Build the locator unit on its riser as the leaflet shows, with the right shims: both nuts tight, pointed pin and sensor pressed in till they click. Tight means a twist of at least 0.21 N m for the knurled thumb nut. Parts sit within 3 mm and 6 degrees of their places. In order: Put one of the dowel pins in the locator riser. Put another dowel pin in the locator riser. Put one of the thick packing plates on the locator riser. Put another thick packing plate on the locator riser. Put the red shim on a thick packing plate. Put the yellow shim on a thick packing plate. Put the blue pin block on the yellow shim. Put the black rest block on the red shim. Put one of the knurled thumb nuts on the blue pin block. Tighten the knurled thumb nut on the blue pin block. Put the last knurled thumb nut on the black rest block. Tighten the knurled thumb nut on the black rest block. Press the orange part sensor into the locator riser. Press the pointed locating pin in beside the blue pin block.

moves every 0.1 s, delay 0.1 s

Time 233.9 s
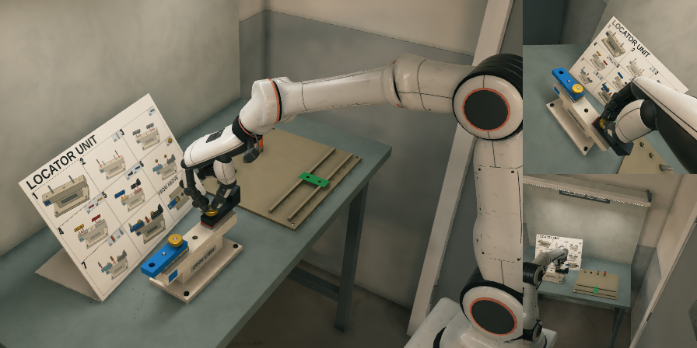C536 R470690483500600499405500530004t518555674i533577676m509584677r486558582l470558575e582592420

R502510498501518499500
R502511498500518499500
R503512498499519499500r500502499l500501499
R503514498500520499500
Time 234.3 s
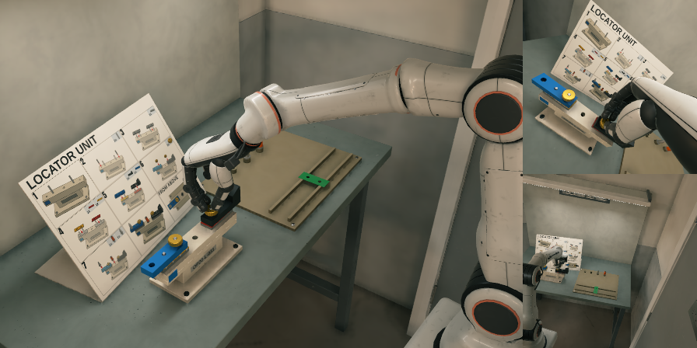C536 R470690482499600500414499551003t515556673i533576676m509584677r486558580l469559573e583591418

R503514498500519499500
R503514498499519499500t511527489r500502499
R503514499499517499500
R504514499499510498500
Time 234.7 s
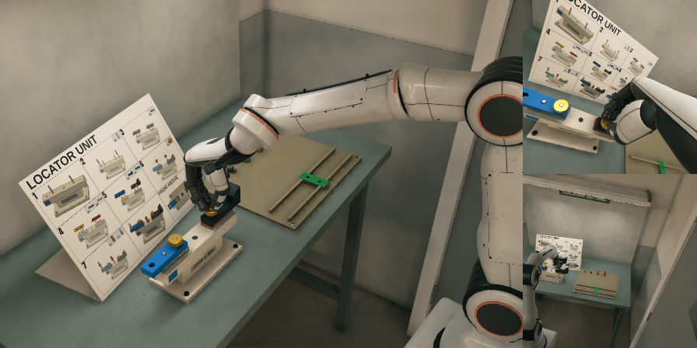C536 R469690482498600500431498572002t511556673i533575675m509585677r486561579l469560572e583591416

hold
hold
Rt514525491r499500500
Rt513517495i498497499m499487495r499499502l501499502
Rt511498501i501511502m500500499r500498506l501498505
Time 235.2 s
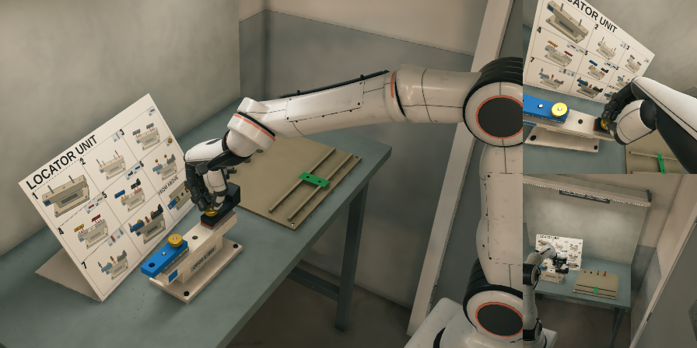C536 R469690482499600501434498575002t510556673i533574675m509585677r486561579l469560572e582591416

Rt508481504i501522503m500511501r500497511l501497510
Rt508476504i501521503m501513501r500498507l501498506
Rt509472505i501519502m500513501l500499502
Rt511470505i500506500m500505500r500500503l500500502
